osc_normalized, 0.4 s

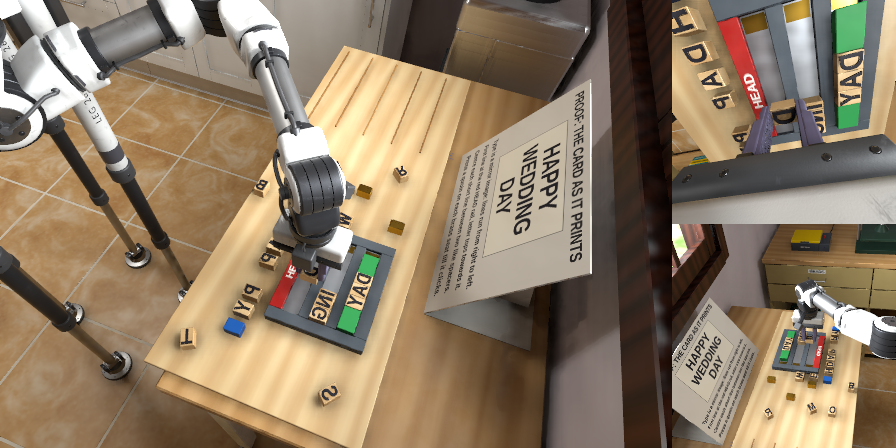R 700 154 76, 0 0 -100, 96 28 0, 29. Base. Camera 897 -122 710, -28 49 -82, 81 58 7

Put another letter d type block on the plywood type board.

[-0.360, -0.186, -0.014, 0.000, 0.000, 0.000, 0.66, 0.000, 0.000, 0.000]
